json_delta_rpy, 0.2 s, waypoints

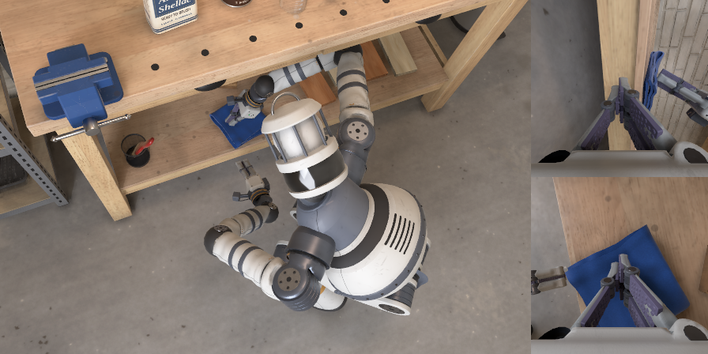R 523 -295 42, 36 24 -90, 54 -84 -1, 0. L 434 -188 -27, 66 -66 -35, 24 -25 94, 0. Camera 210 491 1664, 7 -37 -93, -92 -39 8

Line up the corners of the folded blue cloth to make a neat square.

{"right": {"position": {"x": 0.0, "y": 0.0, "z": -4.0}}, "left": {"position": {"x": -0.1, "y": 0.0, "z": 0.0}, "rotation": {"roll": 0.0, "pitch": 0.1, "yaw": 0.0}}}
